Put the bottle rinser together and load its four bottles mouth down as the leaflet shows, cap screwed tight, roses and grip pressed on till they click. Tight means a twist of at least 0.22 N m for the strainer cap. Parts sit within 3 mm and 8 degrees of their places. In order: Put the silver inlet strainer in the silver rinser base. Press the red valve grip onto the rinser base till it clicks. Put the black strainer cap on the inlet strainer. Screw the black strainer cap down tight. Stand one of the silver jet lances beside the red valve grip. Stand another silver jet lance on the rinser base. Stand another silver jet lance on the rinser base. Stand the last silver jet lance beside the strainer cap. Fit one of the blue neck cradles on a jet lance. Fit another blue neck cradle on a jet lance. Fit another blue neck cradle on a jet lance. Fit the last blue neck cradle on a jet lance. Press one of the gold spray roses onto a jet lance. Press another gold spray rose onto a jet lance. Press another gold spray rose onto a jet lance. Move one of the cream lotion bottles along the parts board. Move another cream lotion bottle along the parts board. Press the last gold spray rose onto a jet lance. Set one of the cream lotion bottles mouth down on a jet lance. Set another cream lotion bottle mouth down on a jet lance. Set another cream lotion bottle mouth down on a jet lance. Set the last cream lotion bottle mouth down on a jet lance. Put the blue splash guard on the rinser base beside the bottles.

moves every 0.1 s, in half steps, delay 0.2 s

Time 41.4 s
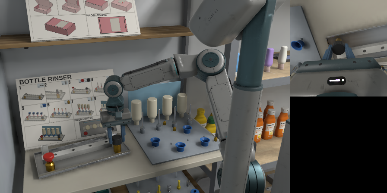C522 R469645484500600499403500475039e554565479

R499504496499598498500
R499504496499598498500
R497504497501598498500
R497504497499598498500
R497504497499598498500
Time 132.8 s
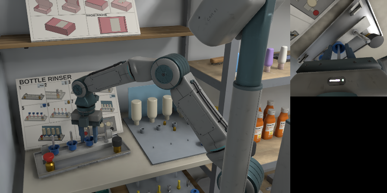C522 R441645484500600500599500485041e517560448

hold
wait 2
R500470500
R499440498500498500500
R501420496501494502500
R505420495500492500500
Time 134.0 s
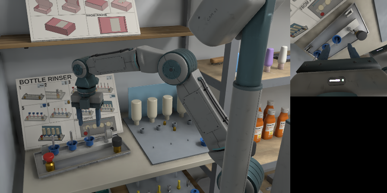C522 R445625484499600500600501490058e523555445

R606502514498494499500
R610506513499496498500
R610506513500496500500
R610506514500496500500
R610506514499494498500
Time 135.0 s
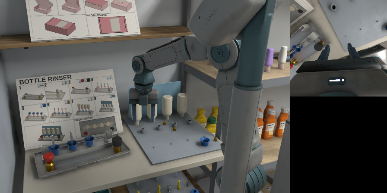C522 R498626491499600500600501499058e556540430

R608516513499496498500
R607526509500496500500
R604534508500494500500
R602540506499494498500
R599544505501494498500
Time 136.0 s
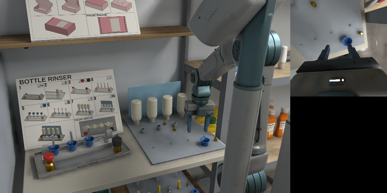C522 R553641497499600500600501509058e568538422

R508504500500498500500
R500500500
hold
hold
hold
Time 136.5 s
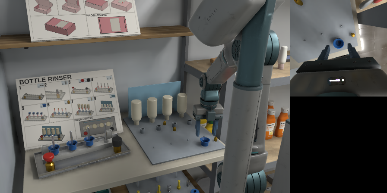C522 R559645497499600500599501511058e568538423

R498522501
R498542501
R498544501
R500532500
R500518500
hold
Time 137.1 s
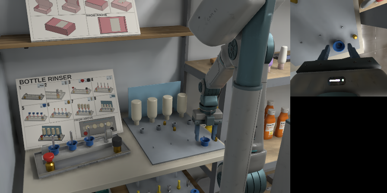C522 R559651497500600500599500511058e567539428

hold
hold
R502500499500500500481
hold
R500500500
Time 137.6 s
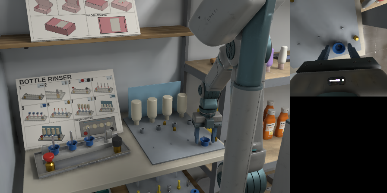C522 R559653497500600500599500511056e566539429

hold
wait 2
R496482501
R490464501
R470464498
R446472499
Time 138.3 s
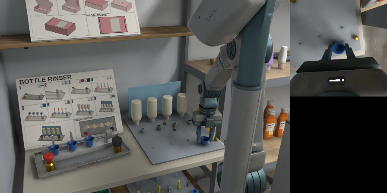C522 R559651497500600500599500511041e566539428

R418476498
R401472497
R391470496
R389470496
R389472496
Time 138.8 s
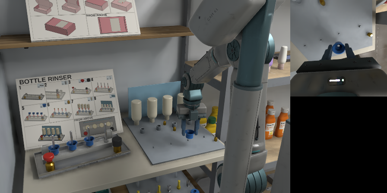C522 R540643496500600500599500511041e565539425

R389470496
R389470496
R389470496
R391472496
R391472498
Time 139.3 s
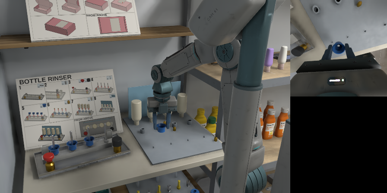C522 R511635495500600500599500511041e559540430

R396472498
R399472497
R405474496
R408476497
R410476498
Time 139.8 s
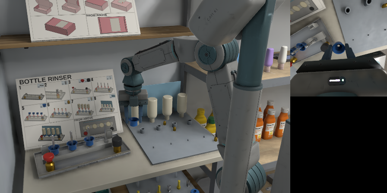C522 R483627493500600500599500511041e547543437

R412476498
R420480498
R435486498
R460500499
R479512500
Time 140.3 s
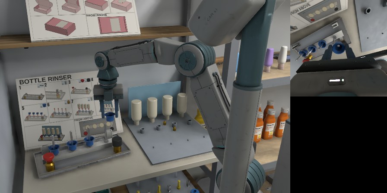C522 R460622493500600499599500511041e534549444

R494512500
R498506501
hold
hold
hold
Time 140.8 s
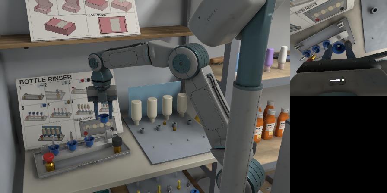C522 R456623492500600500599500511041e530552446

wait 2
R500502500
R502506499
R502510499
R502512501
R502512501
R501512502
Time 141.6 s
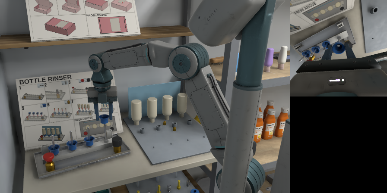C522 R457624492500600500599500511041e530552446

R500510500
R500508500
hold
R500502500
hold
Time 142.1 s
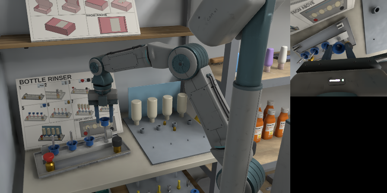C522 R457627492500600500599500511041e530552446

hold
R500522500
R500546500
R500560500
R502558499
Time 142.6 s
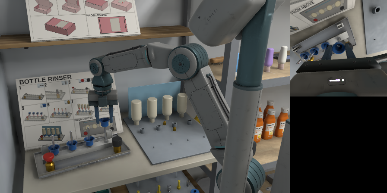C522 R457629492499600500599501511041e529552446

R502552499
R500544500
R500528500
hold
hold
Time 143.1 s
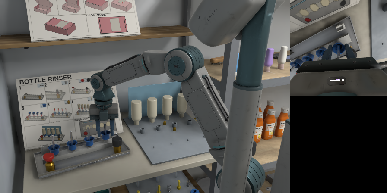C522 R457644492500600499599500511041e527555449

hold
R500498500500500500517
hold
hold
R500500500
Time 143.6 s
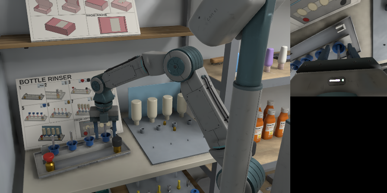C522 R457645492500600500599500511058e526555449

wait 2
R501470502
R499440504
R498422509504498501500
R500426515506498500500
R512440521508498500500
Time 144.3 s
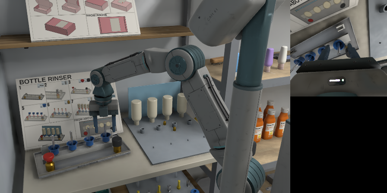C522 R457637493499600500599501511058e528554448

R532460532509496502500
R555482547511494501500
R575496560511490501500
R588508567513488502500
R592512569513488502500
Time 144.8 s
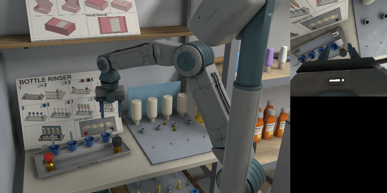C522 R464626502498600508599500515058e533550445

R592512569513490502500
R592514569513490502500
R594520567513490502500
R591524566513490502500
R588534562511490501500
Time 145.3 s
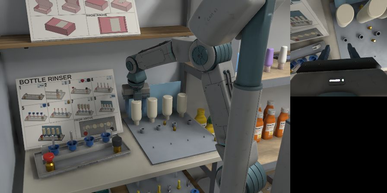C522 R488629520494598520597501526058e545546445

R588540560511490501500
R585546559511492503500
R582546554511494503500
R566538542509494502500
R546524529
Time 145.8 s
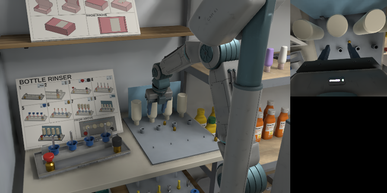C522 R511639537489595529594500534058e552545448

R523512514502498501500
R506504507
hold
hold
hold
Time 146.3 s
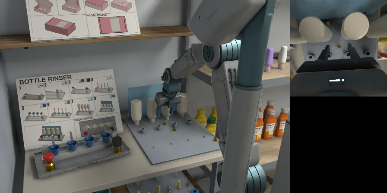C522 R519644542487594532593500536058e555546452

R500516500500500500472
R500534500
R501546502
R500544500
R500536500
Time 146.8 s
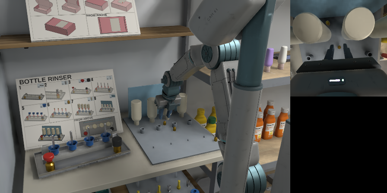C522 R519648542487594531593500536030e555547454

R500524500
R500512500
hold
hold
hold
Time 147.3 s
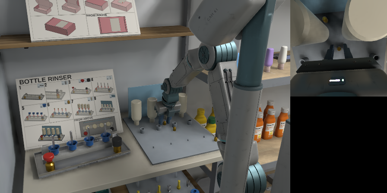C522 R519655543487594532593500536030e553549457

R502500499500500500470
hold
hold
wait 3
R497478497
R491458492
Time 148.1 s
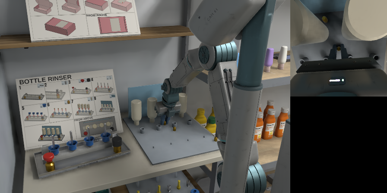C522 R519655542487594532593500536013e553549457

R476450480
R457452466
R438446451
R428440444
R425438440
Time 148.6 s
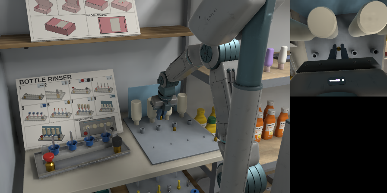C522 R513645537488594532593500536013e553546451

R423438441
R419444440
R412452440
R407464443
R403474444
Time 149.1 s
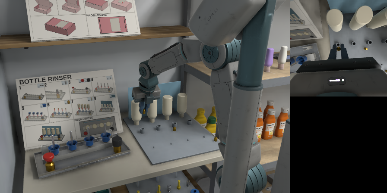C522 R492629521488594532593500536013e552543439

R401484445
R399486445
R397486446
R397486446
R400486447
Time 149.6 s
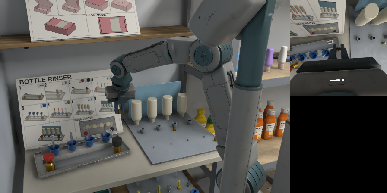C522 R467623506488594532593500536013e544544437

R398486448
R397486446
R399488445
R401490445
R404494446
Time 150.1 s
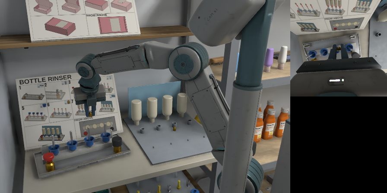C522 R440619491488594531593500536013e529550438

R411502442
R421512441
R432518444
R445522453
R466524468
